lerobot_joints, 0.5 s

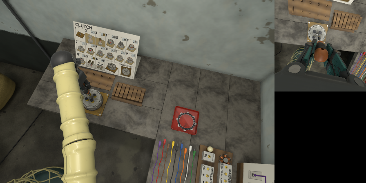R joints 136 34 54 91 -56 -84 -137, 772 -180 279, 3 -3 -100, 2 -100 3, 31. Torso joints 480. Base. Camera 543 -580 1071, 37 17 -91, 41 -91 0
{"j1.pos": 135.9, "j2.pos": 33.7, "j3.pos": 54.4, "j4.pos": 91.5, "j5.pos": -55.7, "j6.pos": -84.0, "j7.pos": -136.8, "grip.pos": 28, "t1.pos": 480.2, "forward.pos": 0.0, "left.pos": 0.0, "turn_left.pos": 0.0}

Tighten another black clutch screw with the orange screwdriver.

{"j1.pos": 135.3, "j2.pos": 34.2, "j3.pos": 54.5, "j4.pos": 92.1, "j5.pos": -55.8, "j6.pos": -83.9, "j7.pos": -136.5, "grip.pos": 0, "t1.pos": 480.4, "forward.pos": 0.0, "left.pos": 0.1, "turn_left.pos": 0.0}
